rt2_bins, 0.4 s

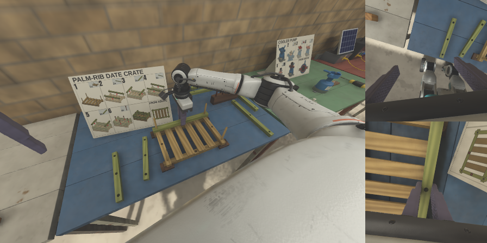R 517 -239 855, 0 0 -100, 99 -10 0, 21. L 361 220 1118, 0 0 -100, 34 -94 0, 128. Base. Camera 139 -38 1331, 58 -32 -75, -48 -88 0

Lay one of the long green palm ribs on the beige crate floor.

0 128 128 128 128 128 128 170 128 128 128 128 128 128 0 128 128 128
